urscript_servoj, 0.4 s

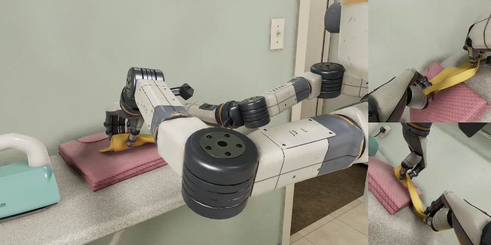R joints 93 -24 -98 74 -161 74 -93, 471 283 919, 60 15 -78, 70 38 61, 0, tips 15 37 125, 22 53 126, 4 52 126, -13 47 121, -27 49 110. L joints -30 89 43 100 80 -53 6, 479 431 935, 25 10 -96, -97 8 -24, 0, tips 16 -41 123, 21 -55 125, 5 -56 125, -13 -51 122, -27 -53 110. Torso joints 435. Camera -158 628 1196, 83 -46 -32, -50 -86 -5
servoj([1.6265, -0.4156, -1.7125, 1.2886, -2.8111, 1.2964, -1.6197]) # right
rq_move(255) # right
set_thumb([0.015, 0.037, 0.125]) # right
set_index([0.022, 0.053, 0.126]) # right
set_middle([0.004, 0.052, 0.126]) # right
set_ring([-0.013, 0.047, 0.121]) # right
set_little([-0.027, 0.049, 0.110]) # right
servoj([-0.5156, 1.5576, 0.7567, 1.7393, 1.3966, -0.9307, 0.1021]) # left
rq_move(255) # left
set_thumb([0.016, -0.041, 0.123]) # left
set_index([0.021, -0.055, 0.125]) # left
set_middle([0.005, -0.056, 0.125]) # left
set_ring([-0.013, -0.051, 0.122]) # left
set_little([-0.027, -0.053, 0.110]) # left
set_torso([0.435])

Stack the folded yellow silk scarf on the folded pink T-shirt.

servoj([1.6294, -0.4158, -1.7106, 1.2841, -2.8067, 1.2921, -1.6255]) # right
rq_move(217) # right
set_thumb([0.015, 0.032, 0.124]) # right
set_index([0.021, 0.062, 0.125]) # right
set_middle([0.004, 0.062, 0.125]) # right
set_ring([-0.013, 0.060, 0.122]) # right
set_little([-0.028, 0.062, 0.110]) # right
servoj([-0.5159, 1.5544, 0.7561, 1.7421, 1.3913, -0.9304, 0.1034]) # left
set_thumb([0.016, -0.053, 0.118]) # left
set_index([0.020, -0.047, 0.122]) # left
set_middle([0.004, -0.052, 0.123]) # left
